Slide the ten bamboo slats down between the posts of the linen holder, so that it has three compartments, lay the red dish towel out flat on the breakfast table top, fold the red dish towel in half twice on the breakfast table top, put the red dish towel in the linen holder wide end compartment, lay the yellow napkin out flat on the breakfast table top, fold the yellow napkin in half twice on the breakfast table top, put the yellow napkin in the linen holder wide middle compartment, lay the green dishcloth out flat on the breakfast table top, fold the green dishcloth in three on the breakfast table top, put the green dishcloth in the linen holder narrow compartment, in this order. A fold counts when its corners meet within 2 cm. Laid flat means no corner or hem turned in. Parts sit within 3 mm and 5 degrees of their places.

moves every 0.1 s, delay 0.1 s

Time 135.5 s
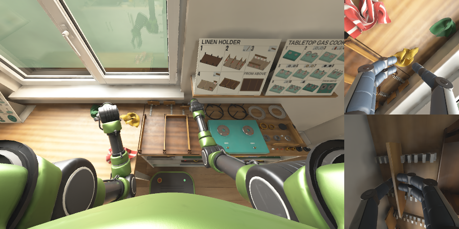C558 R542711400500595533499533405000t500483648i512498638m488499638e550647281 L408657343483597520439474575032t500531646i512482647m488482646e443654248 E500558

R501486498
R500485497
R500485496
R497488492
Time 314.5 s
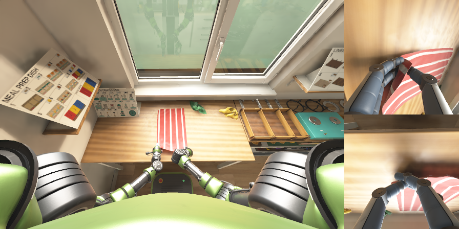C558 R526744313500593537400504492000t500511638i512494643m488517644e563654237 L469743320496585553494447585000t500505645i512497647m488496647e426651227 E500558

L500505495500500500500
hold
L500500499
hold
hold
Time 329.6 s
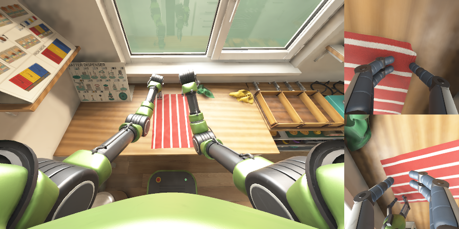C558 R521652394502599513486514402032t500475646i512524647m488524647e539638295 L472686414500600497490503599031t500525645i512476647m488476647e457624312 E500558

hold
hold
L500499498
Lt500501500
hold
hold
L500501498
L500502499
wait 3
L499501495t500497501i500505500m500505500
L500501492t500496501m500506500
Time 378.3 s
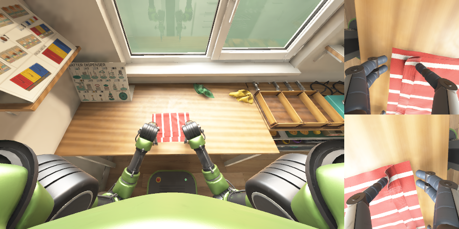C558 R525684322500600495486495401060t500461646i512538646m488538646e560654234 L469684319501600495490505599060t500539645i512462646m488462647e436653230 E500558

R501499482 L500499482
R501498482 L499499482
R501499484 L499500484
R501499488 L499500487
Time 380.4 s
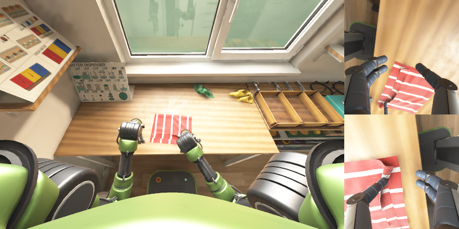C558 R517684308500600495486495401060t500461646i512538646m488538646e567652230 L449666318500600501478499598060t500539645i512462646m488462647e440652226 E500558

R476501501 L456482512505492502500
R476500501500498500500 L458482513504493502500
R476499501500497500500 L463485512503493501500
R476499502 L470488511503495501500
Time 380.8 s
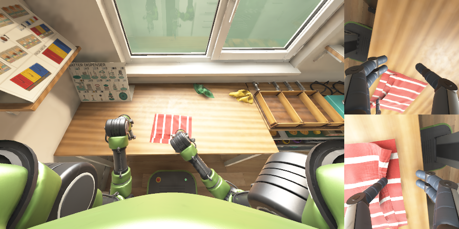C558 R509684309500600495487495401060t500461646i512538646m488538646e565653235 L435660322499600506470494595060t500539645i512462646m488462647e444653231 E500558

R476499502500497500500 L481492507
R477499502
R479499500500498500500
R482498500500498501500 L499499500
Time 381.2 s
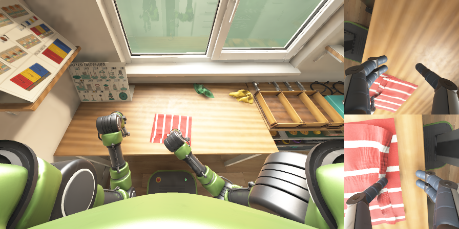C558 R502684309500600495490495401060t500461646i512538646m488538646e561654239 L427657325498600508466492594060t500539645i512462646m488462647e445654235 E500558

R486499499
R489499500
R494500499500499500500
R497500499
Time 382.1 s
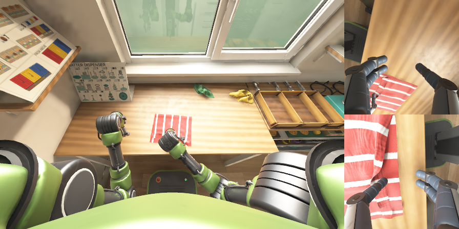C558 R496684310500600495493495400060t500461646i512538646m488538646e558654243 L427657325498600508466492594060t500539645i512462646m488462647e445654236 E500558

R504484505
R504481509
R504484516
R503490521
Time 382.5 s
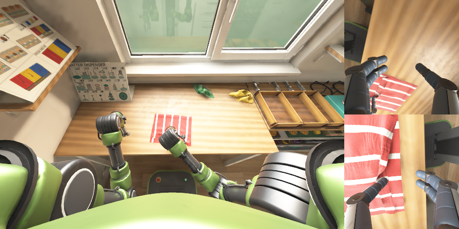C558 R497680312500600495493495400060t500461646i512538646m488538646e556654244 L427657325498600508466492594060t500539645i512462646m488462647e445654236 E500558

R501498524
R500502525
R497510520
R495516514
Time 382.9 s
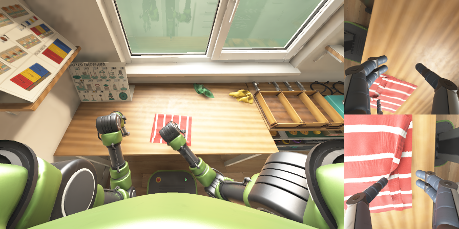C558 R497679319500600495493495400060t500461646i512538646m488538646e552654247 L427657325498600508466492594060t500539645i512462646m488462647e445654236 E500558

R493518508
R494516504
R495510499
R497505493
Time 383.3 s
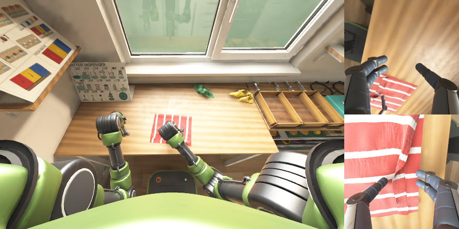C558 R495684322500600495493495400060t500461646i512538646m488538646e551654249 L427657325498600508466492594060t500539645i512462646m488462647e445654236 E500558

R497502487
R497501483
R496501480
R496501478
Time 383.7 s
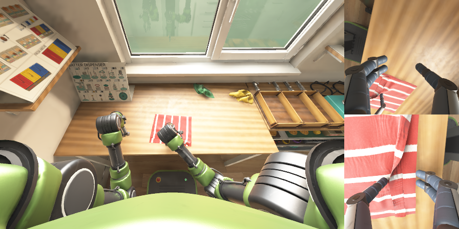C558 R494685319500600495493495400060t500461646i512538646m488538646e552654247 L427657325498600508466492594060t500539645i512462646m488462647e445654236 E500558

R496500477
R497500477
R497500477
R497499478
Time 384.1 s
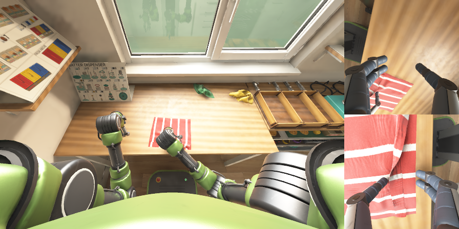C558 R493685312500600495493495400060t500461646i512538646m488538646e555654245 L427657325498600508466492594060t500539645i512462646m488462647e445654236 E500558

R497499478
R497499478
R497500481
R498499484
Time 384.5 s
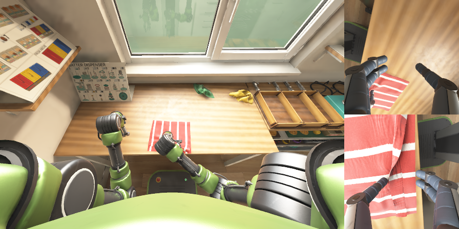C558 R491685305500600495493495400060t500461646i512538646m488538646e557654243 L427657325498600508466492594060t500539645i512462646m488462647e445654236 E500558

hold
R500499494
hold
hold
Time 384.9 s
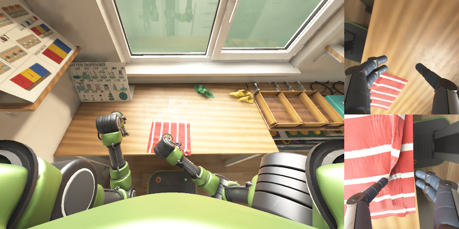C558 R491685302500600495493495400060t500461646i512538646m488538646e559654243 L427657325498600508466492594060t500539645i512462646m488462647e445654236 E500558

hold
R500495499
R500489499 L501500498
R500480499 L506501497
R502475502 L511502495499502500500
R509477512500499500500 L520504492498503500500
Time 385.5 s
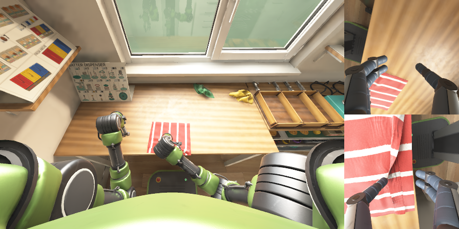C558 R491683302500600495493495400060t500461646i512538646m488538646e558654243 L427657325498600508466492594060t500539645i512462646m488462647e445654235 E500558

R516483524501497500500 L527506489498505500500
R522490534501496500500 L536510485497506500500
R525495539501495500500 L543512482497508499500
R526497541501495500500 L547512480496508499500
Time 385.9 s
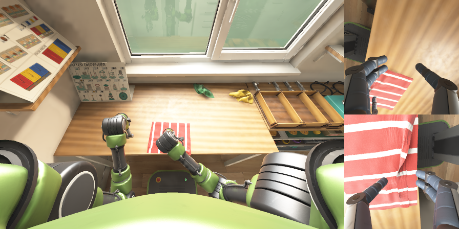C558 R495676308500600495495495400060t500461646i512538646m488538646e556654244 L434659323498600506471494595060t500539645i512462646m488462647e444653231 E500558

R526497542502495500500 L548510480496509499500
R525498543502495500500 L549509480496509499500
R524500543502495500500 L550509481496509499500
R523505542502495500500 L551510480496509498500
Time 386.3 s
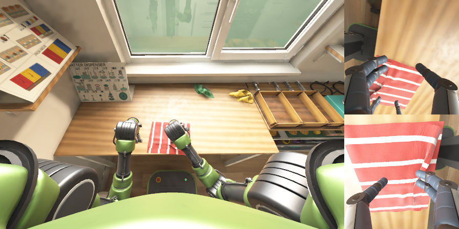C558 R502676321500600496501496400060t500461646i512538646m488538646e554654246 L449663317499600502480498598060t500539645i512462646m488462647e440652226 E500558

R522510538502495500500 L551510479496509498500
R516517528 L551511478496509498500
R510523516 L551512478496509499500
R504524506 L551515481497507499500
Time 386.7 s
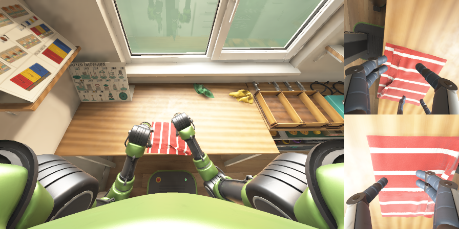C558 R509678334500600497506497400060t500461646i512538646m488538646e552654249 L465666310500600498489502599060t500539645i512462646m488462647e434652226 E500558

R502521501 L550518485497506499500
R501513499 L549521490
L547523493
R500502499 L538525496
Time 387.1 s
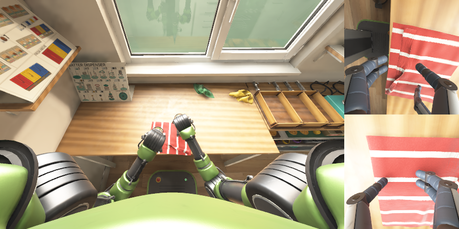C558 R510685336500600498506498400060t500461646i512538646m488538646e553654248 L481672305500600495496505600060t500539645i512462646m488462647e432653232 E500558

L528528497
L516526499
L508522499
L502515499
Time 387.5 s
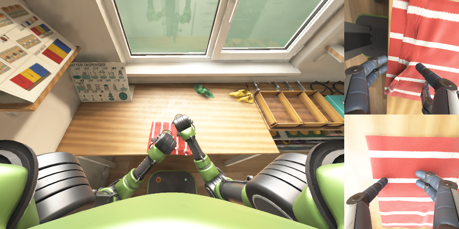C558 R510686336500600498506498400060t500461646i512538646m488538646e553654248 L491680305500600494497506600060t500539645i512462646m488462647e433653235 E500558

hold
hold
hold
Rt500499499
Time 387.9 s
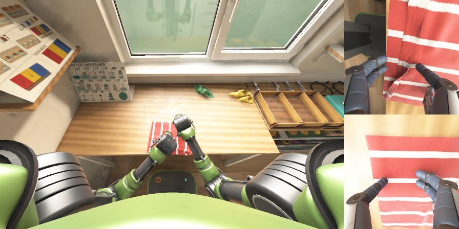C558 R510686336500600498506498400060t500461646i512538646m488538646e553654248 L492684305500600494497506600060t500539645i512462646m488462647e432653235 E500558

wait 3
R501500500 L501499499
R501499502t500500501 L502499499
R501499505 L503500498
R501499507 L504500497
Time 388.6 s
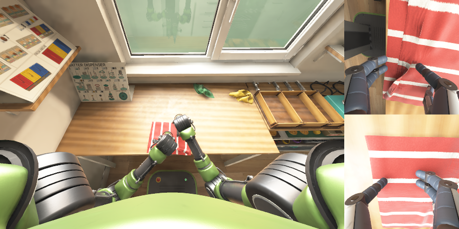C558 R510686336500600498506498400060t500461645i512538646m488538646e553654248 L492684305500600494497506600060t500539645i512462646m488462647e432653235 E500558

R500500508 L504500496
R500500508 L503499495
R500500509 L501500493
R500500509t500499500 L499500492
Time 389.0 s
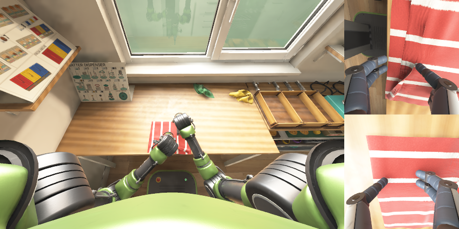C558 R510686338500600498506498400059t500461645i512538646m488538646e552654250 L493684304500600494497506600060t500539645i512462646m488462647e432653235 E500558

R500499509t500498500 L499500492
R500499509 L498499493
R500499509 L498499493
R500499509 L498499493
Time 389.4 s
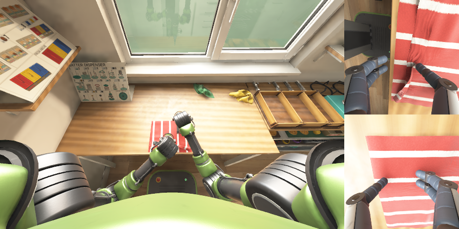C558 R510686341500600498506498400060t500461645i512538646m488538646e550654252 L493684302500600494497506600060t500539645i512462646m488462647e430653234 E500558

R500499508 L499500494
R500500506 L499500495
hold
Rt500501500 L500500498
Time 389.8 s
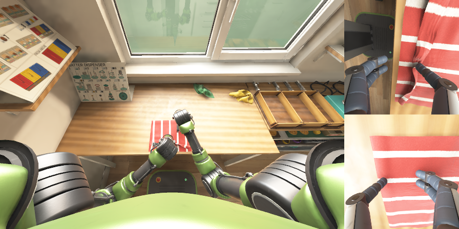C558 R510686344500600498506498400061t500460645i512538646m488538646e549654254 L493684300500600494497506600060t500539645i512462646m488462647e429653234 E500558

hold
hold
hold
hold
R500494499 L500492499
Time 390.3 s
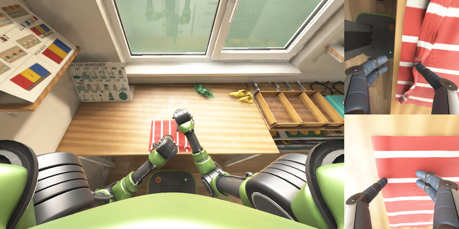C558 R510686345500600498506498400060t500461645i512538646m488538646e549654255 L493684300500600494497506600060t500539645i512462646m488462647e429653233 E500558

R500487499 L500485500
R500482499 L500478500
R500481500 L500477500
R500486500 L500482499
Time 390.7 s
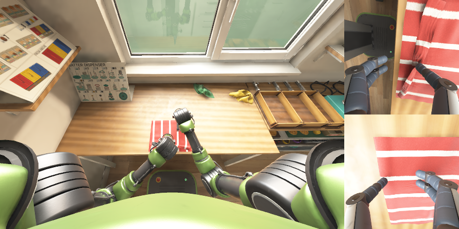C558 R510682345500600498506498400060t500461645i512538646m488538646e549654255 L492680300500600494497506600060t500539645i512462646m488462647e430653234 E500558

hold
hold
hold
hold
